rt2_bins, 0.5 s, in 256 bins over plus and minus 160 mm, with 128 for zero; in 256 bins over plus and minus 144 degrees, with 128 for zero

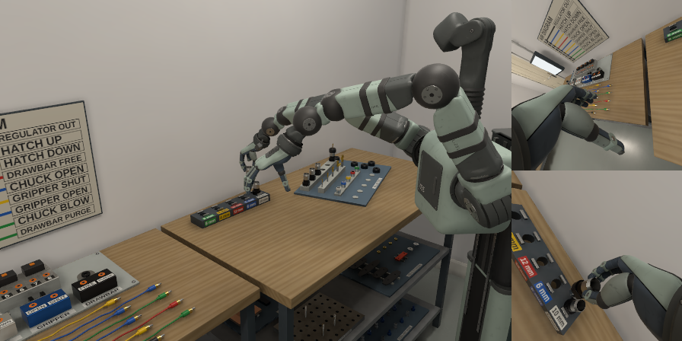R 630 -484 1006, -1 0 -100, 83 -55 -1, 17, tips 13 24 104, 21 53 105, 5 54 105, -8 36 47. L 571 72 1155, 0 0 -100, -100 0 0, 81, tips 13 10 103, 18 -89 104, 3 -89 105, -11 -90 102. Base. Camera 594 1081 1579, 1 -94 -35, -100 0 -3

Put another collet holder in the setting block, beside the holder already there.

0 143 141 94 128 128 127 249 128 128 128 128 128 128 128 128 128 128 128 128 128 128 128 128 128 128 0 128 128 128 128 128 128 128 128 128 128 128 128 128 128 128
